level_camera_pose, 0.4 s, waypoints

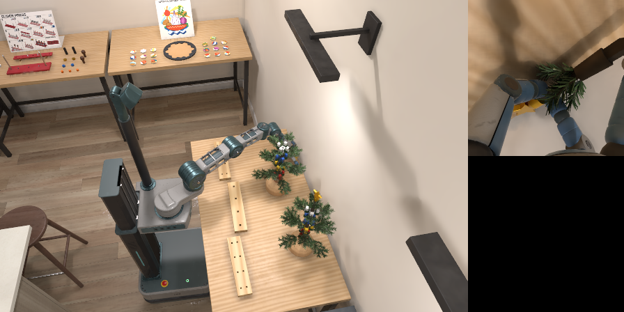R 345 1638 1382, 49 87 12, 83 -50 24, 3, tips 0 -10 157, 120 0 141, 0 12 157, -121 0 141. Base. Camera 1665, -1 77 63, 100 1 0
R586909596549587512583450524003t500500500i500500500m500500500r500500500 B500500500

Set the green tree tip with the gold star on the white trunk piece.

R584904596551586507582449527000t500509495i490500508m500485492r511500508
